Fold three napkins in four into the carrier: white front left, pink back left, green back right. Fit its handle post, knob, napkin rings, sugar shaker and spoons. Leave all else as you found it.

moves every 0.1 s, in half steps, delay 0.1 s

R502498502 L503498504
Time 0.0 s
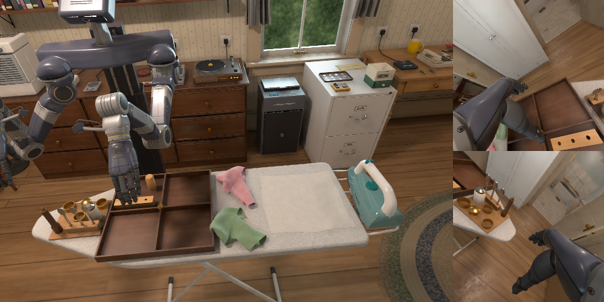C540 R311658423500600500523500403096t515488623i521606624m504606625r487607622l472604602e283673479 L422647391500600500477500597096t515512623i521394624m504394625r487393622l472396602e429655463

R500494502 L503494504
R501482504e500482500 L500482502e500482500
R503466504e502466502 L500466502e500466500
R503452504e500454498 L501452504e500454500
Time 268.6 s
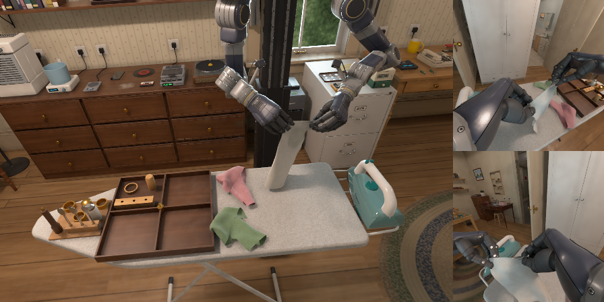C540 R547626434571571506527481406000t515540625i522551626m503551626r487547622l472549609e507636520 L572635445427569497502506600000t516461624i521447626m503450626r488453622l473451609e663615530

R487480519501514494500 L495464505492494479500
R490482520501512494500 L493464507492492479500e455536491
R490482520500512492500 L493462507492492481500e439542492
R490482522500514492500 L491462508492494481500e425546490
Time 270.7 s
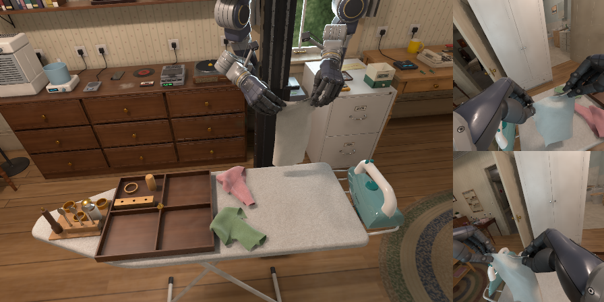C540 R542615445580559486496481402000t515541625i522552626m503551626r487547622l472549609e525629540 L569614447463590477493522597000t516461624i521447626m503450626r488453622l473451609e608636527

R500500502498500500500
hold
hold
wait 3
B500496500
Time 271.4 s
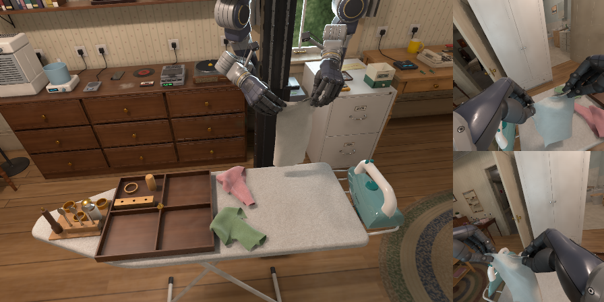C540 R542615445580559485496481402000t515541625i522552626m503551626r487547622l472549609e525629541 L569614447463590477493522597000t516461624i521447626m503450626r488453622l473451609e608636527

B500488500
B500479500
L490498502500500498500 B500471500
B500463500
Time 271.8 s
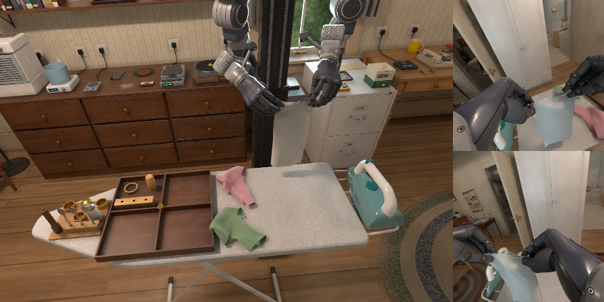C540 R539615444579559485496481402000t515541625i522552626m503551626r487547622l472549609e521629541 L566614446462590477493522597000t516461624i521447626m503450626r488453622l473451609e604636527

B500455500
B500449500
B500445500
B500441500
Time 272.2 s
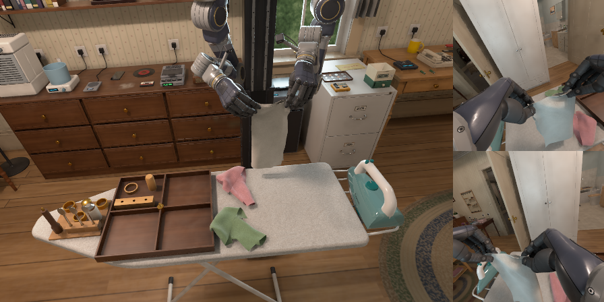C540 R518615443579559485496481402000t515541625i522552626m503551626r487547622l472549609e502629539 L545614445463590477493522597000t516461624i521447626m503450626r488453622l473451609e584636525

B500438500
B500436500
B500436500
B500437500
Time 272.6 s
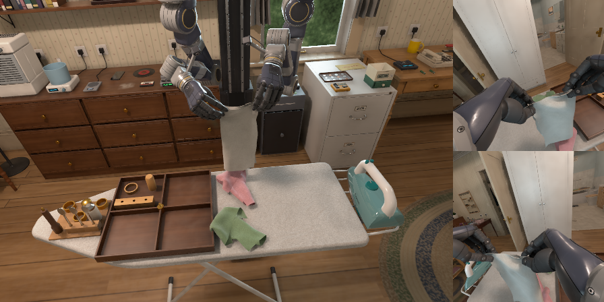C540 R491615441580559485496481402000t515541625i522552626m503551626r487547622l472549609e475629537 L518614443463590477493522597000t516461624i521447626m503450626r488453622l473451609e557636523

B500440500
R503498504 L503500504 B500443500
B500448500
B500454500
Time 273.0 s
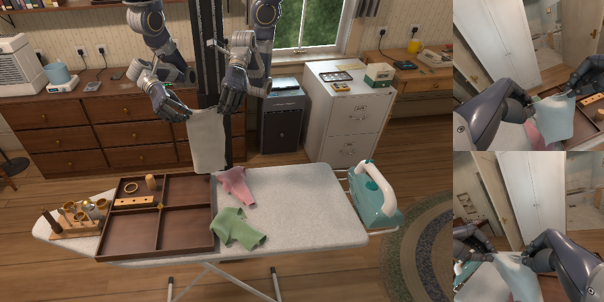C540 R464615438580559485496481402000t515541625i522552626m503551626r487547622l472549609e448629535 L491614441463590477493522597000t516461624i521447626m503450626r488453622l473451609e531636521

B500461499
B500468499
B500476500
B500484501
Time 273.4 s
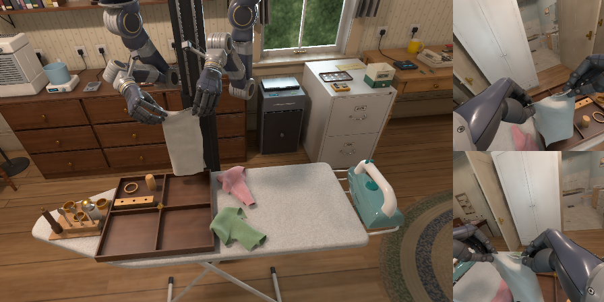C540 R446615437580559485496481402000t515541625i522552626m503551626r487547622l472549609e430628534 L472615439463590477493522597000t516461624i521447626m503450626r488453622l473451609e513636520

hold
hold
hold
hold
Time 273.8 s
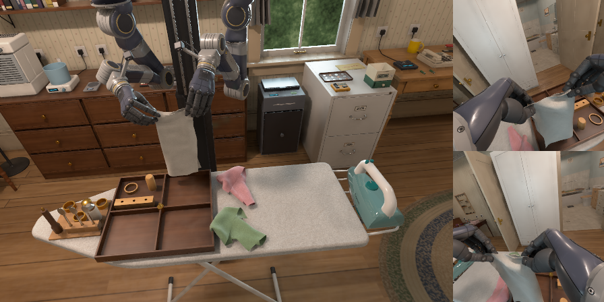C540 R442615437580559485496481402000t515541625i522552626m503551626r487547622l472549609e426628533 L469614439463590477493522597000t516461624i521447626m503450626r488453622l473451609e509636519

hold
hold
hold
hold
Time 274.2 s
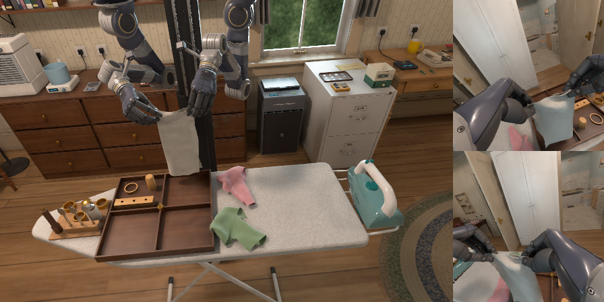C540 R443615437580559485496481402000t515541625i522552626m503551626r487547622l472549609e426629533 L470615439463590477493522597000t516461624i521447626m503450626r488453622l473451609e509636519

hold
hold
R501506504498498502500 L501506504
R499514504498494502500 L499514504500502498500
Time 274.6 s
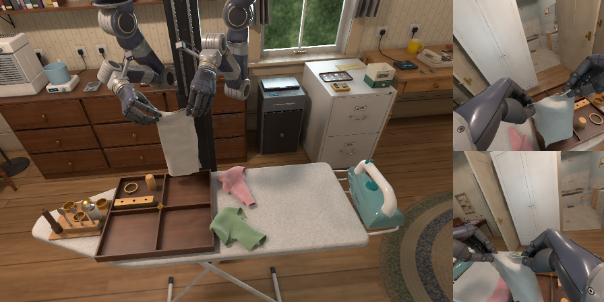C540 R443615437580559485496481402000t515541625i522552626m503551626r487547622l472549609e426629533 L469615439463590477493522597000t516461624i521447626m503450626r488453622l473451609e509636519

R501522504496492503500 L501522506499502496500
R503528505495490505500 L501530506499502496500e573492498
R503532505495488505500 L502532508499504496500e564490506
R501532506495488505500 L504532507501502496500e553488508
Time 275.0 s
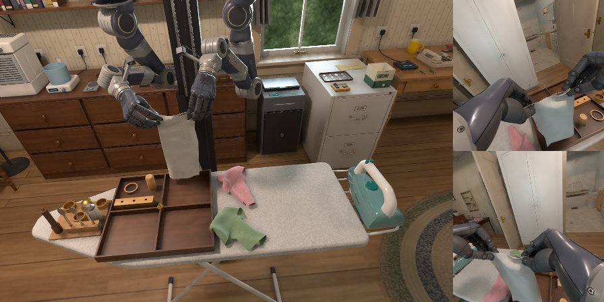C540 R443620437579561488502478402000t515541625i522552626m503551626r487547622l472549609e426628534 L469620440465591477495523597000t516461624i521447626m503450626r488453622l473451609e523635519

R499524506497490505500 L502526508501502496500e538490507
R499516506498494502500 L499518506e524494507
R498508502 L499508504
R498502502498498500500
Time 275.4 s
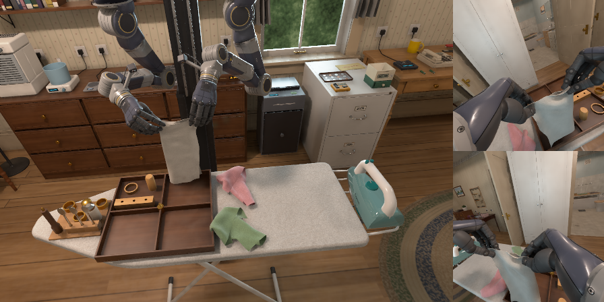C540 R443626438578563492510476404000t515541625i522552626m503551626r487547622l472549609e426628534 L470626441467592478497522597000t516461624i521447626m503450626r488453622l473451609e531633520

hold
hold
hold
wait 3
R501508504504500501500 L501508504502500500500
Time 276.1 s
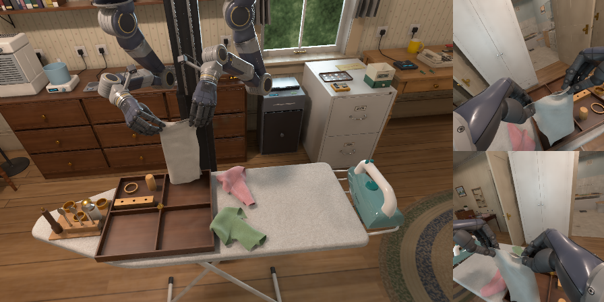C540 R443626438578563493511475404000t515541625i522552626m503551626r487547622l472549609e426628534 L470626441467592478497522597000t516461624i521447626m503450626r488453622l473451609e532633520

R501516504506502501500 L503516504506500499500
R500520498506500501500 L503518495508502500500
R500520490508500500500 L501518485508502500500
R499518476508500500500 L501518473506500501500
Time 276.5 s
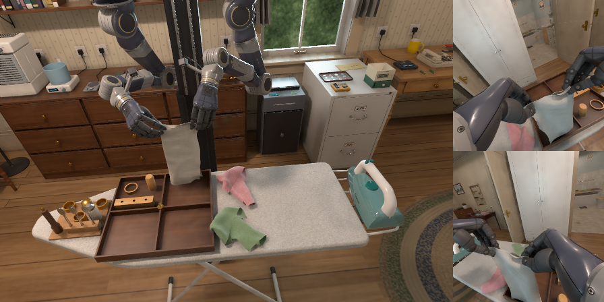C540 R443630438577563496511480403000t515541625i522552626m503551626r487547622l472549609e426628534 L471629440467593483498518598000t516461624i521447626m503450626r488453622l473451609e532633521

R499516464508500500500 L501516465506500501500
R500516461508500500500 L501516463508500500500
R501518465509500502500 L501518465508500500500
R502520469507500503500 L502518471508500500500
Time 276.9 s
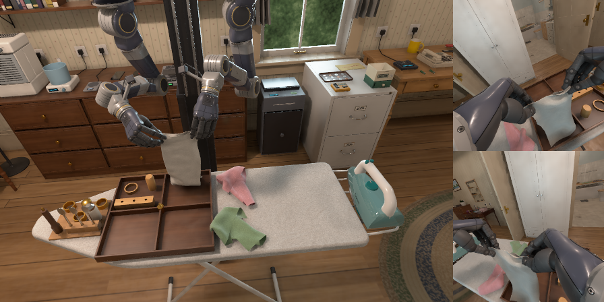C540 R444634430577564500511486402000t515541625i522552626m503551626r487547622l472549609e419632527 L471633432466593488498512599000t516461624i521447626m503450626r488453622l473451609e520636520

R503522473506502501500 L505520473508498498500
R501524475508502500500 L503522473506500501500
R501524473508500500500 L503524473506500501500
R503524473506500501500 L503524473508500500500
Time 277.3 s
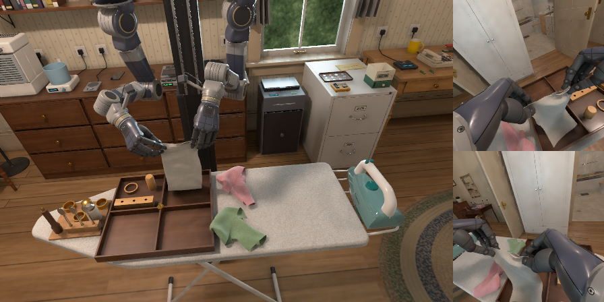C540 R444639424577564504511493401000t515541625i522552626m503551626r487547622l472549609e414635520 L471638426466594494498506600000t516461624i521447626m503450626r488453622l473451609e506636518

R503524475506500501500 L503524475508500500500
R502524477506500501500 L501526475
R502524477506502501500 L502526477504498499500e467492488
R502526477504502501500 L502526477504498499500
